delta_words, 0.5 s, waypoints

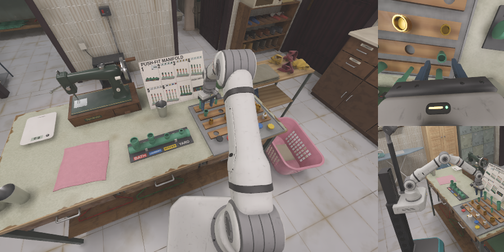R 108 704 707, 0 100 -1, -84 0 -55, 53. Camera 805, 0 78 62, 100 0 0

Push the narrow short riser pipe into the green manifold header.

R left 3 down 47 tipaway 0
